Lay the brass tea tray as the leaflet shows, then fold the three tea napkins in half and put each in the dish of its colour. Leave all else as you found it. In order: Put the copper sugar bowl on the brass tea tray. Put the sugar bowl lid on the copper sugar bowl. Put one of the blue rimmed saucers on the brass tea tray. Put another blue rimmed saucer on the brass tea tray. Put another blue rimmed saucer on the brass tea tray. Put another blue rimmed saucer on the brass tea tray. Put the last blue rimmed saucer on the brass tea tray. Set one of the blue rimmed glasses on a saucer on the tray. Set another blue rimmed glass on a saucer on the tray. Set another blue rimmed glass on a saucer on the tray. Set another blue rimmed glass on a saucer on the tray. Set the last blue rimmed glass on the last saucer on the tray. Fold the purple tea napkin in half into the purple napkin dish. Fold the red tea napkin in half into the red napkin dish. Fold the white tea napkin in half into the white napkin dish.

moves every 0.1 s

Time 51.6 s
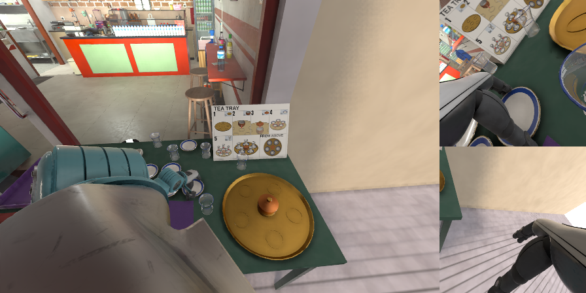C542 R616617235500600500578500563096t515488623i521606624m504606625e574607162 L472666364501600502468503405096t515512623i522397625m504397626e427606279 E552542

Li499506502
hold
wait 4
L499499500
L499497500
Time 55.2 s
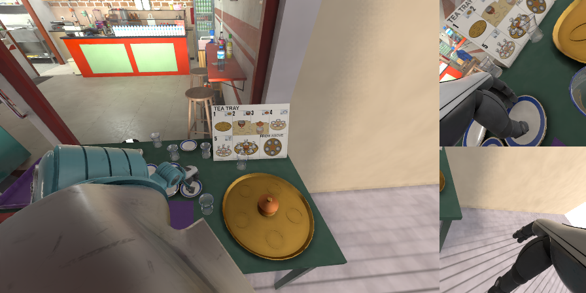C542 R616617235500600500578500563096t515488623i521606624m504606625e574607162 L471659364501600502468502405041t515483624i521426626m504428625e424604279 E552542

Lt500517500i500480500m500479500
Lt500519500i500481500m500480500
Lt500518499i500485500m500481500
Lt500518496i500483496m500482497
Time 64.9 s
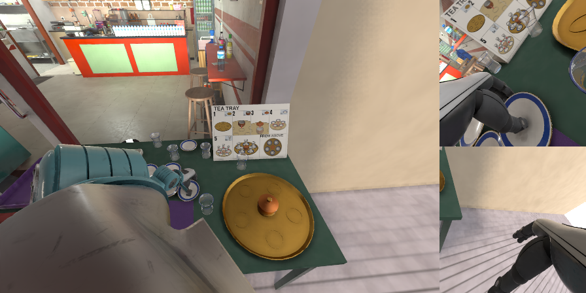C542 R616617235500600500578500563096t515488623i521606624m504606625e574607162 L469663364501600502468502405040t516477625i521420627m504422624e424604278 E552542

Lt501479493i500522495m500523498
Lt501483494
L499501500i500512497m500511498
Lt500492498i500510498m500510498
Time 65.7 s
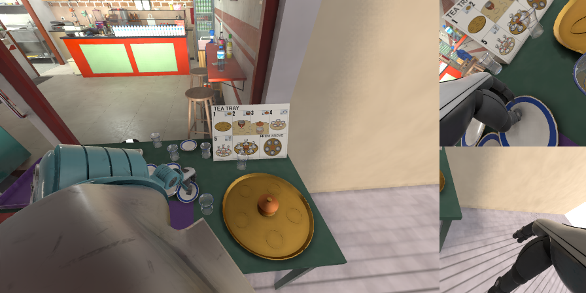C542 R616617235500600500578500563096t515488623i521606624m504606625e574607162 L469662364501600502468502405003t516459620i521439624m504443625e423604279 E552542

hold
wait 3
L499504498t500498500i500506498m500507497
L500504498t499502502i500504500m499506498
L501504499t499505502i500502500m499505498
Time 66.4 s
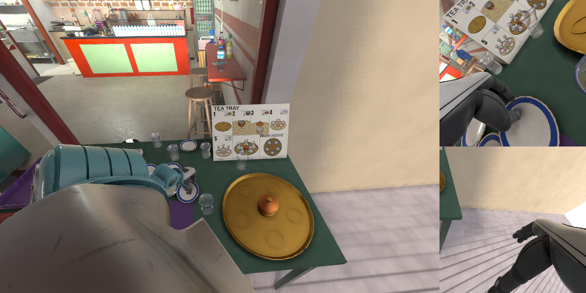C542 R616617235500600500578500563096t515488623i521606624m504606625e574607162 L469662365501600502468502405002t517458620i521439624m505444626e423604279 E552542

L501504500t499506503i500501500m500504499
L502504502t500507503i500501500
L503503503t500508503m501503499
L503502504i500500499m500502499
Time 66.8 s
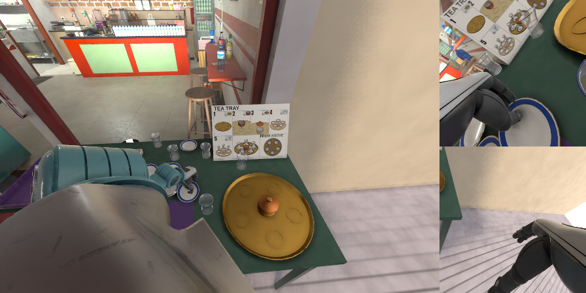C542 R616617235500600500578500563096t515488623i521606624m504606625e574607162 L470663366501600501468502405006t516462622i521437625m504444626e424604281 E552542

L504501505t499507502i500500499
L504501505i500499500
L504501506
L504500507i500501501m500503499
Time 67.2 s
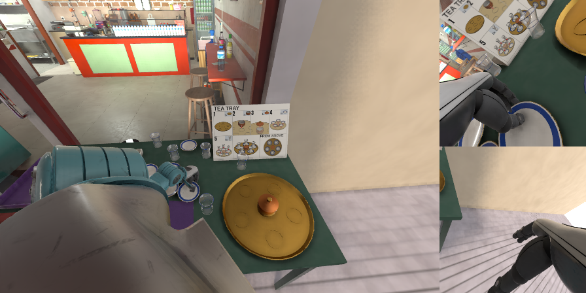C542 R616617235500600500578500563096t515488623i521606624m504606625e574607162 L471663368501600501468502405013t515469624i521437625m504445626e426605283 E552542

L505499507t500499500
L504500505m500503499
L504501504
L503500504t501499500
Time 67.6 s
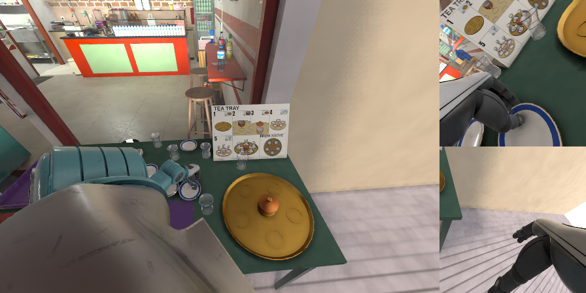C542 R616617235500600500578500563096t515488623i521606624m504606625e574607162 L473663370501600502468502405012t515469624i521438625m504446626e427606285 E552542

L502500504
hold
hold
hold
Lt501495499i500502499m500503498
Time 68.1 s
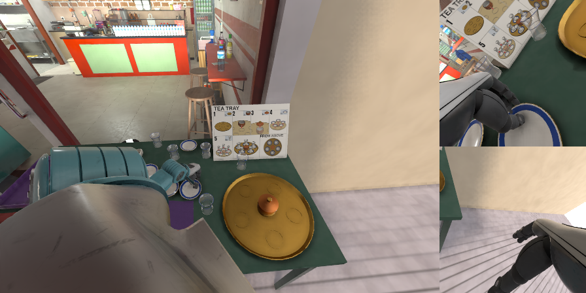C542 R616617235500600500578500563096t515488623i521606624m504606625e574607162 L474663371501600502468502405011t515469624i521439625m504446626e428606286 E552542

L500501500t501491498i500505498m500504498
Lt501496499i500502499m500502499
L500502500t500501500i500498501m501500500
Lt500503500i500496501m500499500
Lt500504501i500496501m500498500
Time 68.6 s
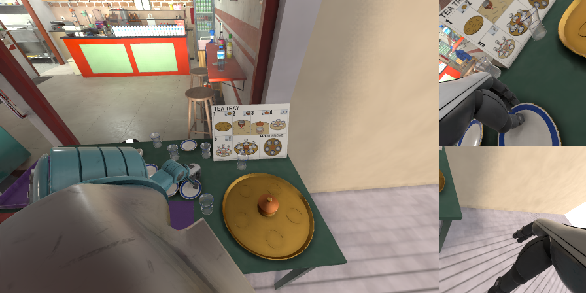C542 R616617235500600500578500563096t515488623i521606624m504606625e574607162 L474663371501600502468502405012t515468623i521438625m504444627e428606286 E552542

Li500499500
hold
Lt500506500i500497500m500497499
Lt500507500m500496499
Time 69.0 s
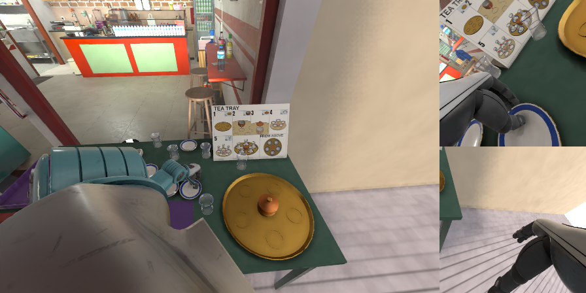C542 R616617235500600500578500563096t515488623i521606624m504606625e574607162 L474664371501600502468502405018t515472624i521436625m504442626e428606286 E552542

Lt500507500
Lt500503500
Lt500504500i500496500m500493500
L500501500t500501500m500490500
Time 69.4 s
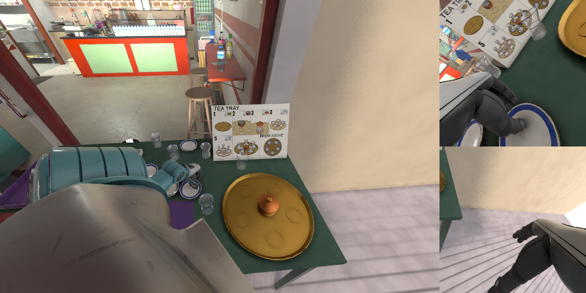C542 R616617235500600500578500563096t515488623i521606624m504606625e574607162 L474664371501600502468502405029t515478624i521433625m504436626e428606286 E552542

Lt500499500m500492500
hold
Lt500502500i500496500m500496500
hold
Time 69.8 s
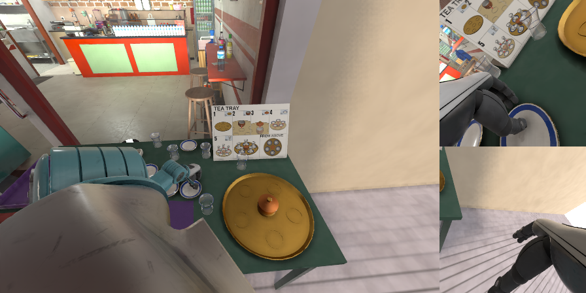C542 R616617235500600500578500563096t515488623i521606624m504606625e574607162 L474664371501600502468502405034t515478624i521429625m504429626e428607286 E552542

hold
hold
Lt501504500i500496500m500496499
L500501500
hold
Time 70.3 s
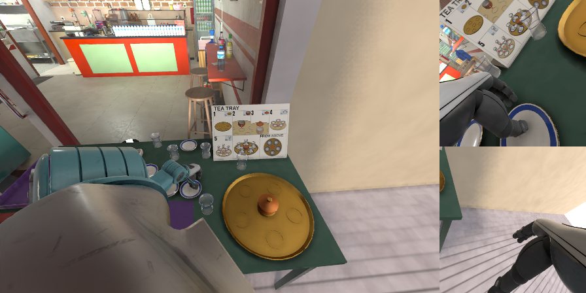C542 R616617235500600500578500563096t515488623i521606624m504606625e574607162 L474664371501600502468502405043t515482624i521424625m504424625e428607286 E552542

hold
Lt500501500
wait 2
L500496500t500504500i500496500m501496500
L500493500t500503500i500497500m501497500
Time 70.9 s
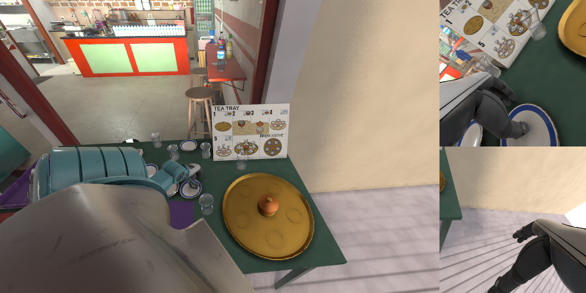C542 R616617235500600500578500563096t515488623i521606624m504606625e574607162 L474663371501600502468502405048t515485624i521422625m504422625e428607286 E552542

L500490500t500508500i500492500m500492500
L499490498t500502500i500498500m500498500
L497492495499500500500t500507500i500494500m500493500
L495495491t500502500i500499500m500498500
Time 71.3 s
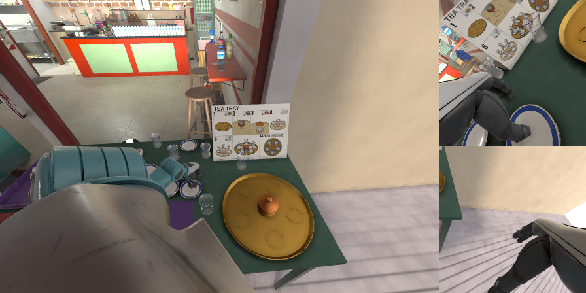C542 R616617235500600500578500563096t515488623i521606624m504606625e574607162 L473660369501600501468501405060t515491624i521416625m504416625e426606285 E552542

L494496490498500501500t500507500i500493500m500493500
L494498489t500502500i500498500m500499500
L494499490498500501500t500506500i500493500m500494500
L494500489t500502500i500498500m500498500
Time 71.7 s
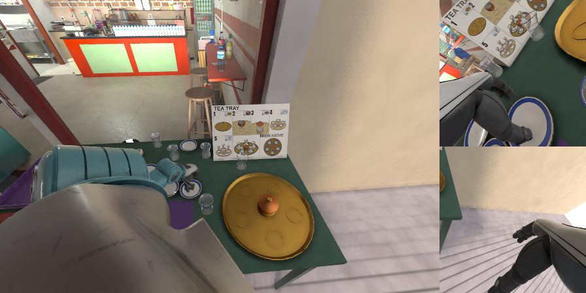C542 R616617235500600500578500563096t515488623i521606624m504606625e574607162 L470659365499600499469499405070t515495624i521411626m504411625e424604282 E552542

L495499490498500500500t500507500i500493500m500493500
L495499491t500502500i500499500m500498500
L495500493499500501500t500507500i500494500m500493500
L497500495499500501500t500510499i500493500m500490500
